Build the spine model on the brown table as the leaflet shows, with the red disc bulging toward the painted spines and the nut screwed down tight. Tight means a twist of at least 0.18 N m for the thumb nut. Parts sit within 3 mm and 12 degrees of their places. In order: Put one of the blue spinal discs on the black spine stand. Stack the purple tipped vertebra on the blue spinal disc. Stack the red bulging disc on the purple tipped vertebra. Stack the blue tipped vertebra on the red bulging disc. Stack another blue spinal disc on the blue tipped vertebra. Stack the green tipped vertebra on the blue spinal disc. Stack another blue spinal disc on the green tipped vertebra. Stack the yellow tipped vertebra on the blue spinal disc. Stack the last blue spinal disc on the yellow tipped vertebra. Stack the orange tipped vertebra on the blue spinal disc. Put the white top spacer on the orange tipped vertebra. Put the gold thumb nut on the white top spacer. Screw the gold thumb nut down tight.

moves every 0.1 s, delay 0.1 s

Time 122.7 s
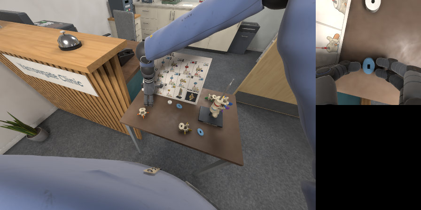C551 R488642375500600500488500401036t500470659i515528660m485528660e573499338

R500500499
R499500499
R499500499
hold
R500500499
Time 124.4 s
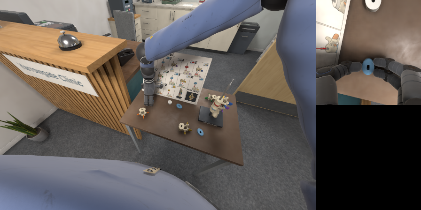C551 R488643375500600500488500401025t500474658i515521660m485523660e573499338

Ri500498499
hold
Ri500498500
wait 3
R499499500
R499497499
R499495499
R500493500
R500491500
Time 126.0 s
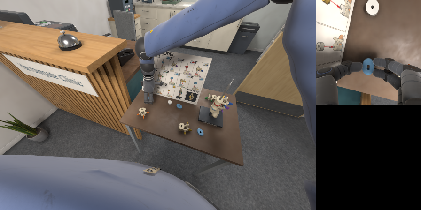C551 R488637375500600500488500401025t500474658i515521660m485523660e574496336

R500496500
hold
hold
hold
R500494499500501500500
R500488498500502500500
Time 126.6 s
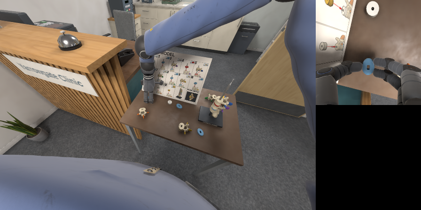C551 R488636375500600500488500401025t500474658i515521660m485523660e575495336

R501482497500503500500
R502477497500505500500
R503471497500507500500e507484491
R505467496500507500500
R506464494499508500500
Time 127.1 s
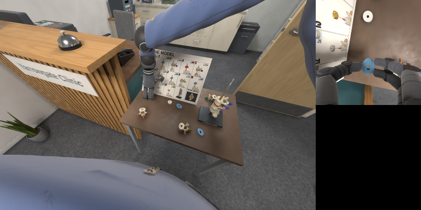C551 R490622374499600501478500402025t500474658i515521660m485523660e579487331

R507465493499510499500
R508466492500510499500
R509466491500511500500e513482486
R509465491499512500500
R511466491499513500500
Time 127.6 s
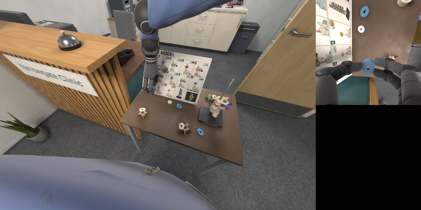C551 R494605370499600501460500408025t500474658i515521660m485523660e586477323

R514468490499514499500
R517469490499515499500
R519471490500515500500
R520474489500515500500i500497499m500497500
R521475489499515499500e521489483
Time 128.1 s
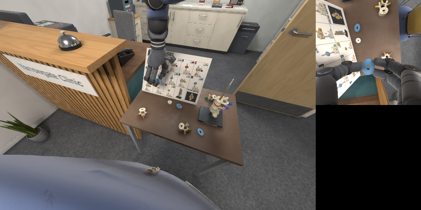C551 R503589365499600501437500422025t500474658i515521660m485523660e598470315

R522475489499515499500e520489482
R523476488499515499500e523491482
R525478488499515500500e525493481
R527479489499515500500
R528479490500515499500e520485474
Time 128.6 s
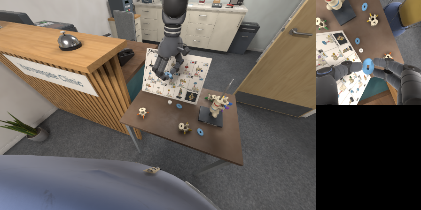C551 R517576359499600500417499444024t500474658i515520660m485522660e612465303

R528480489500515499500e515478468
R528481488499515499500e518484471
R529483489499515500500e523494476
R530486490499515500500
R531488490500515499500e522495476
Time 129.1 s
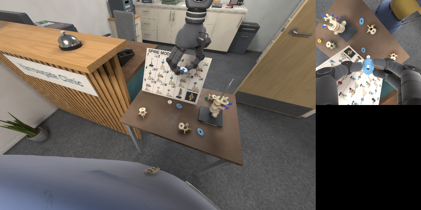C551 R533567353499600500405499470024t500474658i515520660m485522660e623458288

R531488489500515499500e515486468
R531490488499515499500e516488469
R533493488499516500500e522499474
R534497490500515500500
R534500491500515499500
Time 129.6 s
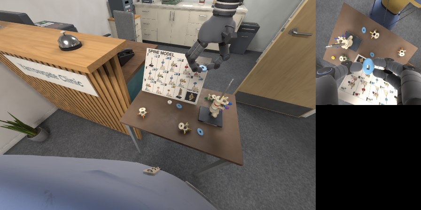C551 R552562347499600500400499499024t500474658i515520660m485522660e634456272

R533503492499514499500
R532505492499513500500e517501478
R532506493500512500500e511494473
R532506494500512499500e513500478
R528506496500510500500e516508486
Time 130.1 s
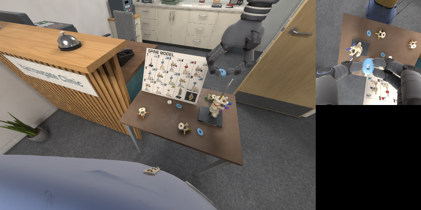C551 R570565343499600500403499524024t500474658i515520660m485522660e643457261

R523505498500508500500
R516504498500505499500
R510503497500503499500
R504501498500502500500
R501500499
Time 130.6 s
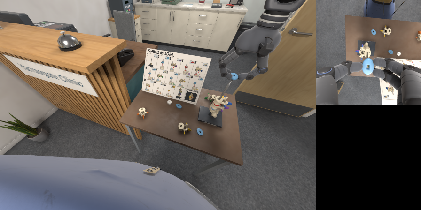C551 R581568342499600500406499535024t500474658i515520660m485522660e649460256

R500499499500500499500
hold
R498499500
hold
hold
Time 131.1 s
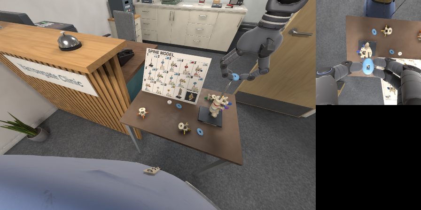C551 R581568342499600500406499535024t500474658i515520660m485522660e649460257

hold
hold
Rt500503500i500498499m500497498
R497498499
hold
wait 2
